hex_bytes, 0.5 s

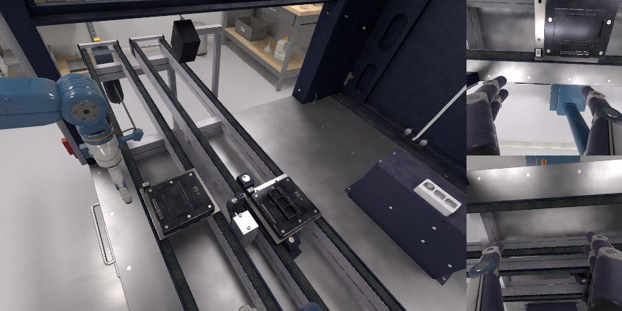R 101 490 -5, 0 100 0, -52 0 86, 126, tips 0 -75 146, 12 74 147, -12 74 147. L -234 497 344, 2 100 2, 51 1 -86, 119, tips 0 69 146, 12 -67 147, -12 -67 147. Camera 759, 8 74 66, 99 -11 0

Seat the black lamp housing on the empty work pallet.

800800800800800800000800800800800800800800800800B47A058038028B78061508007E080080081B7FA80081B7FA
